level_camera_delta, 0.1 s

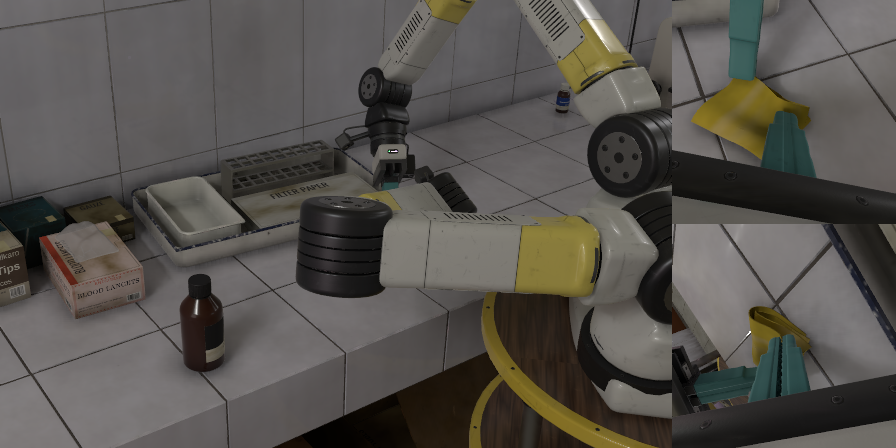R 113 810 1458, 5 76 -65, -6 65 76, 2. L 166 821 1405, 0 71 70, 100 0 0, 0. Camera 841, 1 48 88, 100 -2 0

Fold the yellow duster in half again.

R505504504501509500498 L500501500500500500501
